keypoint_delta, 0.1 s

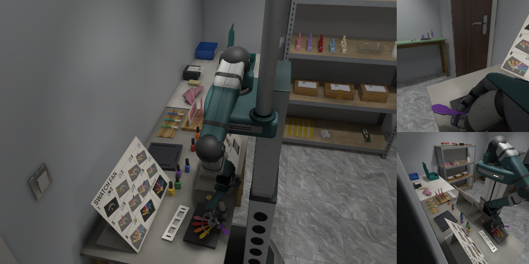R 64 1128 854, 30 73 -61, -88 -2 -47, 0, tips 16 38 124, 16 59 125, 7 44 64. Base. Camera 1193, -2 60 80, 100 3 0

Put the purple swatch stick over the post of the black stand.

R500500500500500500500500500t501506498i500496499m500500500 B500500500
